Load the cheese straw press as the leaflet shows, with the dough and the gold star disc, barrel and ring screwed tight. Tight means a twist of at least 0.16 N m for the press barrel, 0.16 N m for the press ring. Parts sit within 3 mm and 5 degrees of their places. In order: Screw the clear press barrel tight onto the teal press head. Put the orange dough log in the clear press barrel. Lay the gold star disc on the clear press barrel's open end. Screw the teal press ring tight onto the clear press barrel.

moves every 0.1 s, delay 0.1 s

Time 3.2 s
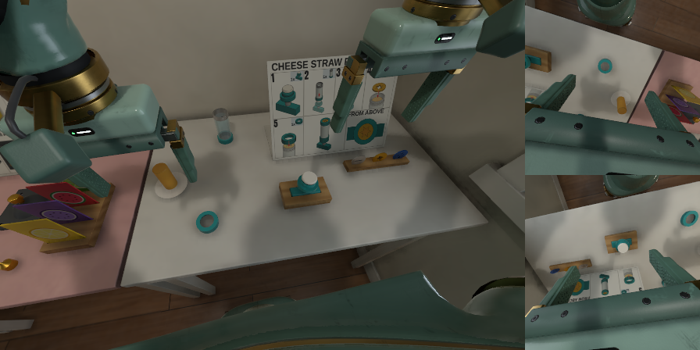C554 R541547308500600500402500480110e609516299 L460558287500600500402500479110e391499264

hold
B499500497
B498501488
B496502475
B495504462
L501499499 B493505451
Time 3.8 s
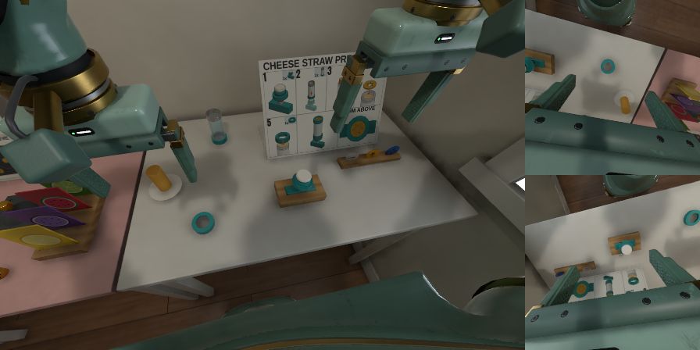C554 R541547308500600500402500480110e608516300 L460558287500600500402500479110e390499263

B491505441
R500499499 B490506433
B489507426
B488508421
B488508419
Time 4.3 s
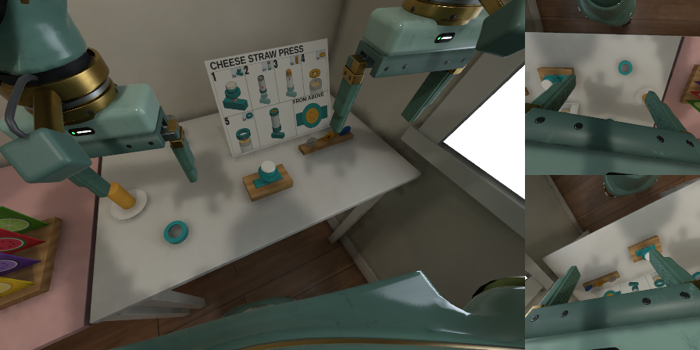C554 R541547308500600500402500480110e607516302 L460558287500600500402500479110e390499261

B488508419
B488507424
B489506429
B490506435
B492506443
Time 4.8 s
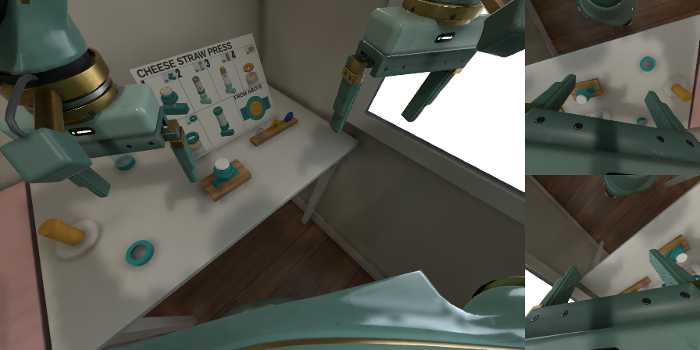C554 R541547308500600500402500480110e607516302 L460558287500600500402500479110e390499262

B493505453
L499500500 B495503465
B496502478
B498501490
hold
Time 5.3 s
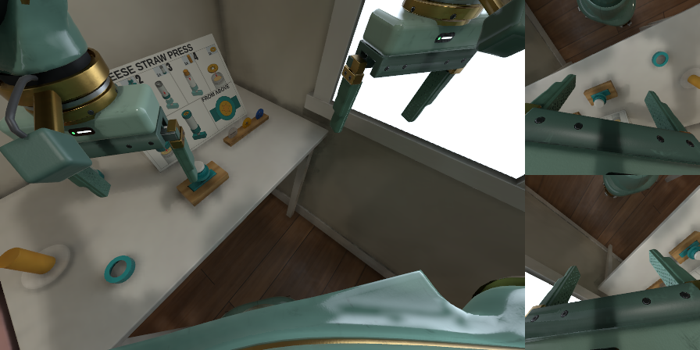C554 R541547308500600500402500480110e609516299 L459558287500600500402500479110e390499264

hold
hold
hold
hold
L495500502500498500500
L488500505500496500500
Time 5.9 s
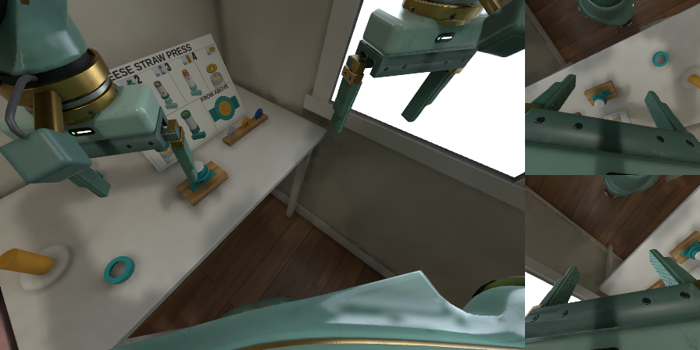C554 R541547308500600500402500480110e609516299 L460558287500600500402500479110e391499264

L477499509500492500500
L466498515500488500491
L454498523500484500500
L445499529500482500496
L442500530500481501500
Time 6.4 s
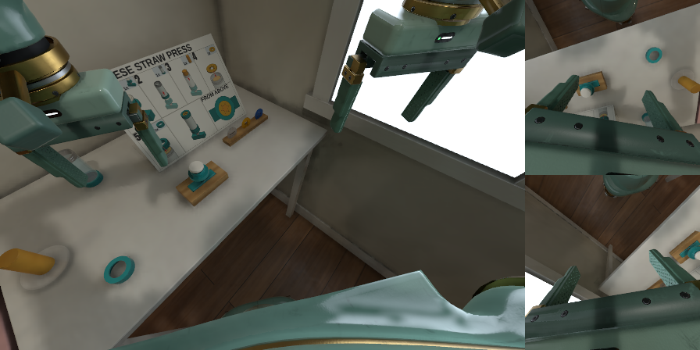C554 R541547308500600500402500480110e609516299 L446557294500600500407500463101e383503257

L442500529500480501495
L443499529501479501500
L443499529501479501495
L444499529500480501500
L443499529500480501496
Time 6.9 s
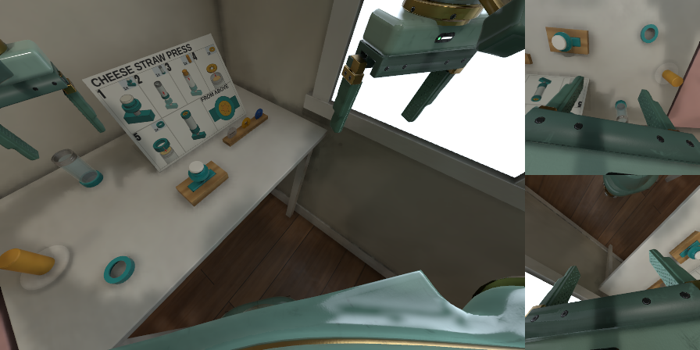C554 R541547308500600500402500480110e609516299 L416557309501600500426500432087e375509249

L443506530501480501500
L442515530501480501495
L445528529500480501500
L449538528500481501500
L451545525501483501500
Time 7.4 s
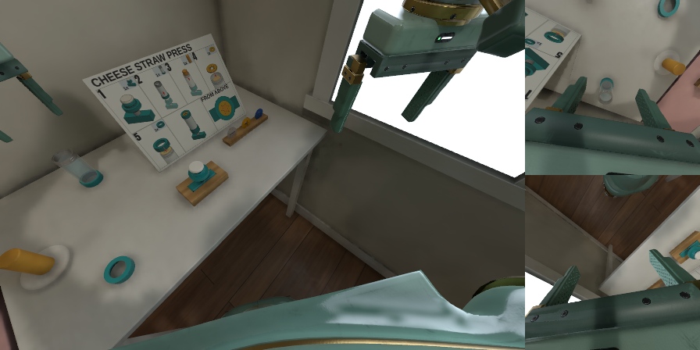C554 R541547308500600500402500480110e609516299 L386563324501600499455500411078e375514253

L453548523501484501500
L459550520501486502500
L468549518501489502494
L480539512502493501500
L491525507502496501500
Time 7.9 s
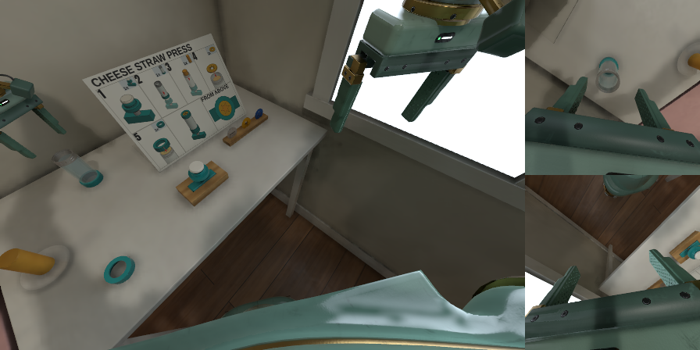C554 R541547308500600500402500480110e609516299 L364588335501600498481499402072e380528265

L497511503
hold
hold
L500500500
L500501500
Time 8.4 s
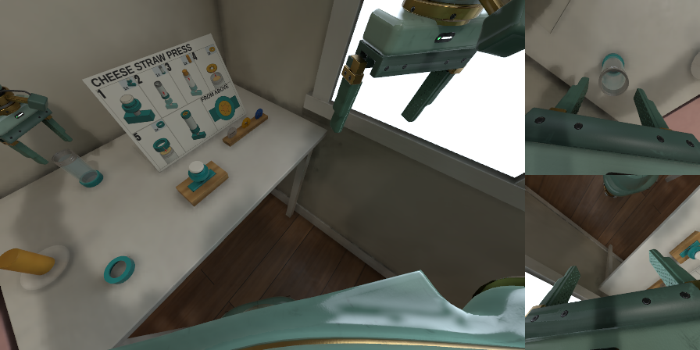C554 R541547308500600500402500480110e609516299 L361594337500600500484500401072e381532268

L500510500
L501519500
L501523499
L501522498500500500490
L501516497
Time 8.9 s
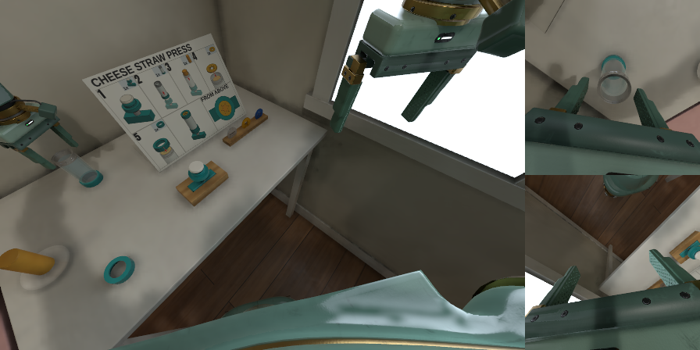C554 R541547308500600500402500480110e609516299 L361601337500600500484500401072e382535268

L501509498
hold
hold
hold
L500499500500500500477
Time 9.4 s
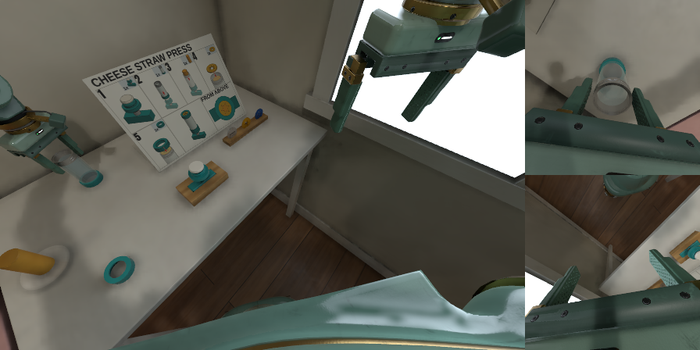C554 R541547308500600500402500480110e609516299 L362606336500600500484500401062e381537268

hold
hold
hold
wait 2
L502491499
L506481499500501500500
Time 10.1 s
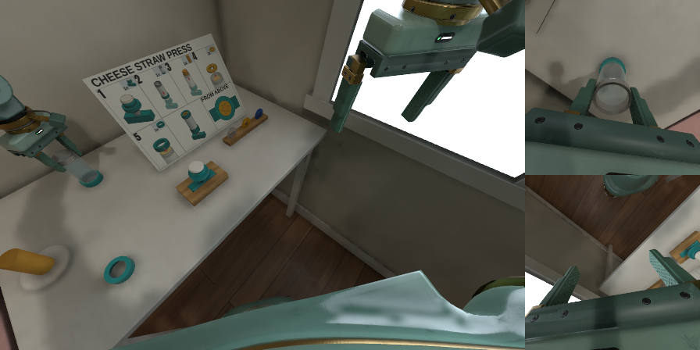C554 R541547308500600500402500480110e609516299 L362605336500600500484500401050e382537268

L515468498500503500500
L527458496500504500500
L539452496500506499500e495471489
L549451496500507499500e499470493
L556454495499509500500e503471496
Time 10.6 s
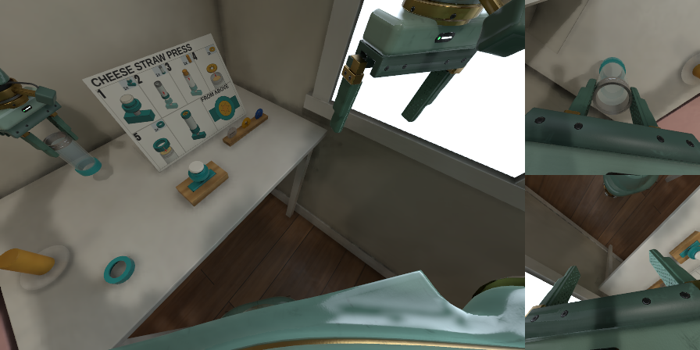C554 R541547308500600500402500480110e609516299 L375586335500600501477501403050e379527263

L560459494499510500500e507473499
L564471495499510499500
L567482498499510499500
L568493498499510500500
L568497498500510500500
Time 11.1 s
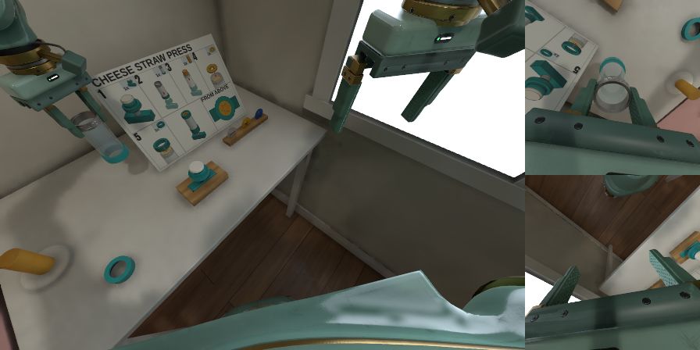C554 R541547308500600500402500480110e609516299 L403572334500600500463500407049e382515265

L567499497500511499500
L564499496500511499500
L561501496500510500500
L558503497500509500500
L549509498500508499500
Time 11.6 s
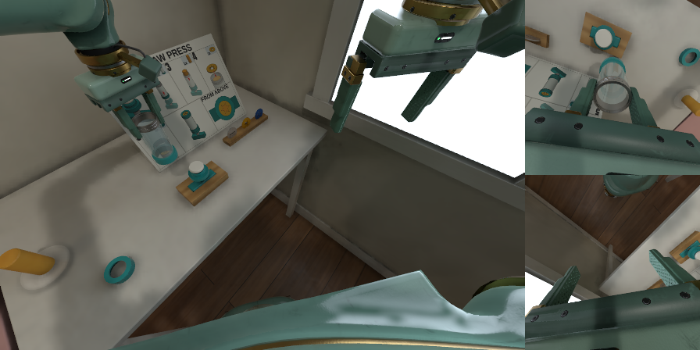C554 R541547308500600500402500480110e609516299 L440571332499600500445499417049e394511274

L537515499500506499500
L521518499
L510517499
L503511499500501500500
L501506500
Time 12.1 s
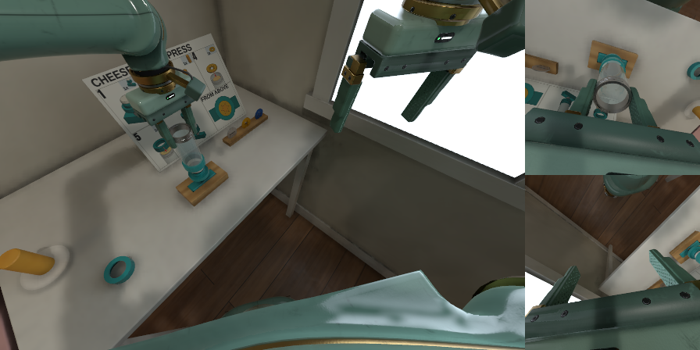C554 R541547308500600500402500480110e609516299 L453578332500600500439500421049e403514281

hold
hold
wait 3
L500499498
hold
hold
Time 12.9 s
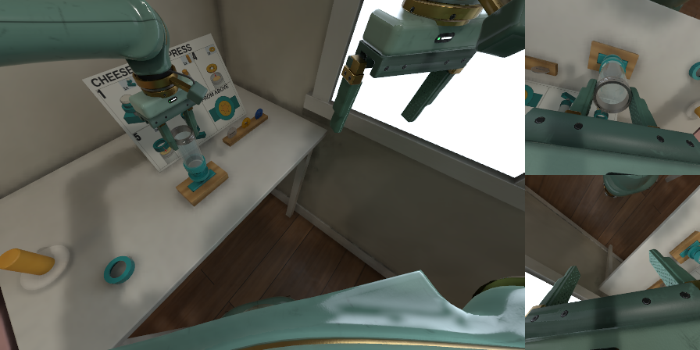C554 R541547308500600500402500480110e609516299 L453580332499600500438499421049e403515282

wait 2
L500500500
L499502501
L499503501
L499504501
L500504500
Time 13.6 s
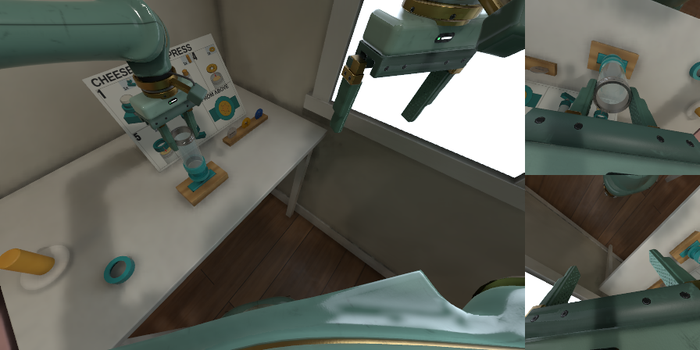C554 R541547308500600500402500480110e609516299 L453581332499600500438499421049e403515282

L500504500
L500504500
L500504500
L500504500
L500504500
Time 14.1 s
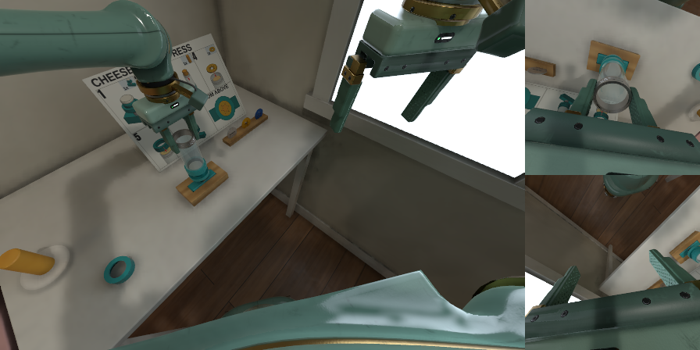C554 R541547308500600500402500480110e609516299 L453584333499600500438499421049e403517282

L499504500
L499504500
L499503500
hold
L500499500500500500500
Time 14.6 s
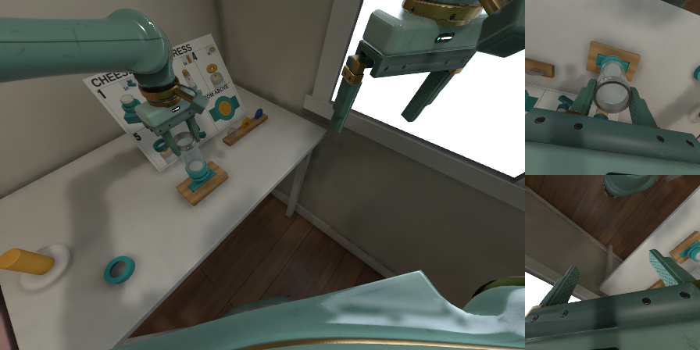C554 R541547308500600500402500480110e609516299 L453586333500600500438500421049e402518283

hold
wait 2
L500500500
hold
hold
L500500500501515500500
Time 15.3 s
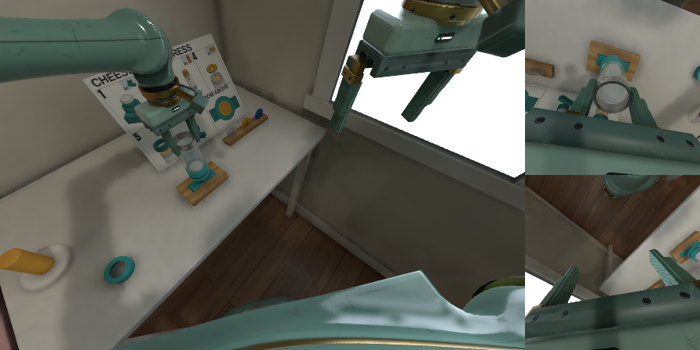C554 R541547308500600500402500480110e609516299 L453585333500600499438499421049e402518283

L501500500501537500500
L501500500501551500500
L501501500501555500500
L501501501501556500500
L501501501501555500500
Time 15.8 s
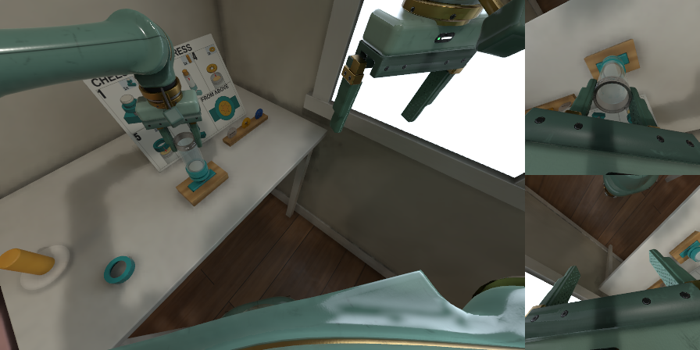C554 R541547308500600500402500480110e609516299 L453586333499600500401499483049e401524283

L500501500500554499500
L500501500501555499500
L501501499501555499500
L501501499501555500500
L502501500500555500500
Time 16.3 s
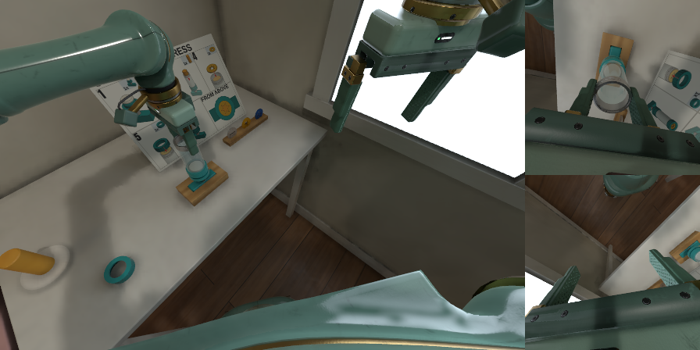C554 R541547308500600500402500480110e609516299 L453586333500600500431500573049e400532284

L501501500500555500500
L502501500500555499500e502521501
L502501500500555499500
L502501499500555499500
L501502499501554499500
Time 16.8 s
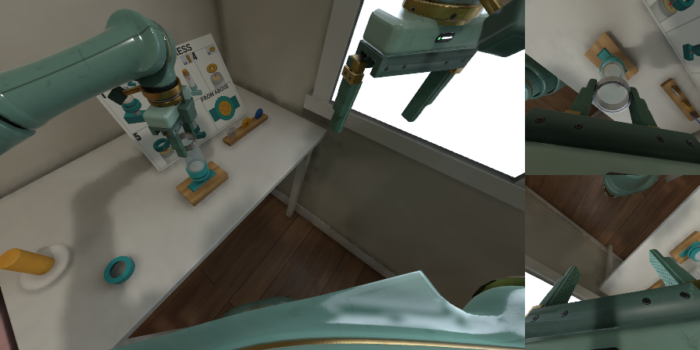C554 R541547308500600500402500480110e609516299 L453586333499600499523501597049e401541284

L501501499501555499500
L501501499500555499500e505521500
L501501500500556499500
L501501500500554499500
L501501499500554499500e504512499
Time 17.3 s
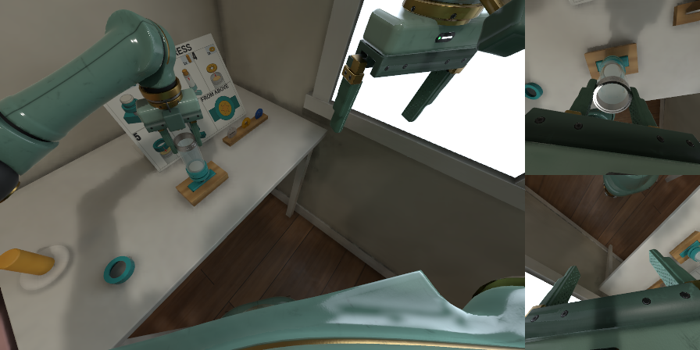C554 R541547308500600500402500480110e609516299 L453586332500600500594500534049e403550284

L500501499500555499500e502507499
L500501499500555500500e501505499
L501501499500554500500e500501500
L500501499500554500500e500500500
L500501500500555500500e500500500
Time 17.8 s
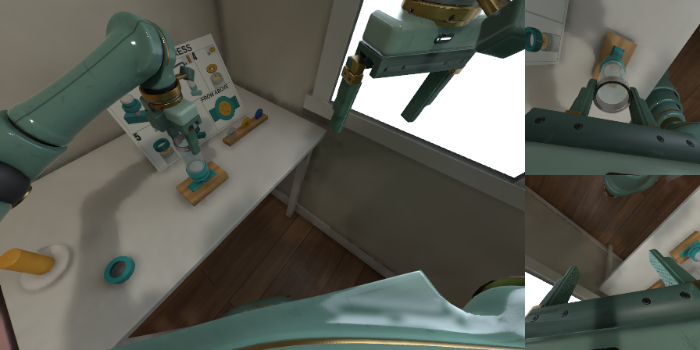C554 R541547308500600500402500480110e609516299 L453586333500600500580500441049e404553284

L500501500500555500500
L500501500500554500500
L500501500500555500500
L499501500500555500514
L500501500500541500513
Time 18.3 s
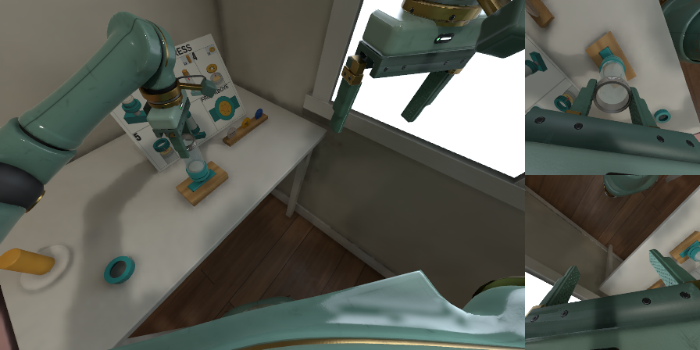C554 R541547308500600500402500480110e609516299 L453586333500600500505500400049e406556284

L500501500500520500500
L500500500500492500500e502504500
L500499500500467500500
L500499499500452501500
L500499500501448501500
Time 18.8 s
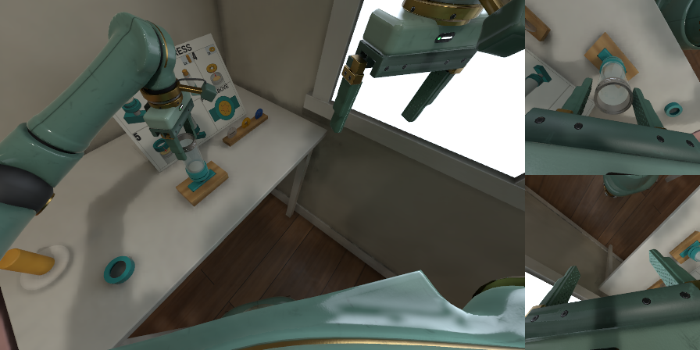C554 R541547308500600500402500480110e609516299 L453587333500600499497499400062e407559284

L500499499501448500500
L500499499500448499500e493487499
L500499499500448499500
L501499499500448500500
L501500499500448500500
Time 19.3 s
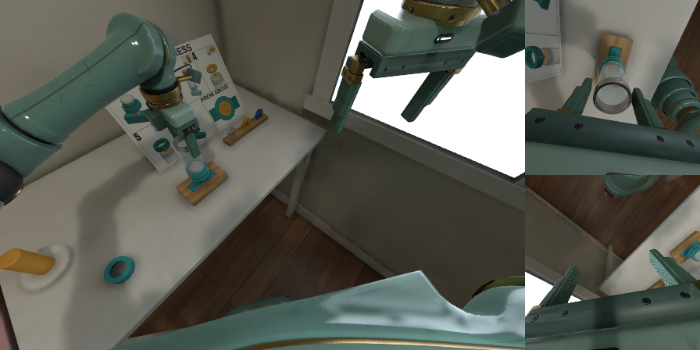C554 R541547308500600500402500480110e609516299 L453587333500600499580500440062e403551284

L500500500500448500500
L500500500500448500500
L500499500500449500500
L499499499500449500500e497488499
L499499499500448500500
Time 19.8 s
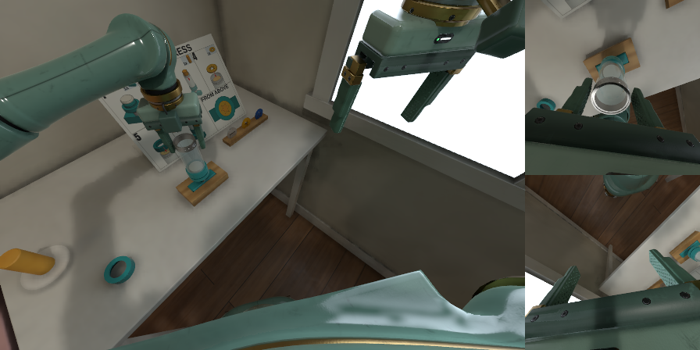C554 R541547308500600500402500480110e609516299 L453587333500600500598500520062e401542284

L500500499500448500500
L500499500500448501500
L500499499500448500500
L501499500500448500500
L501500500500448500500
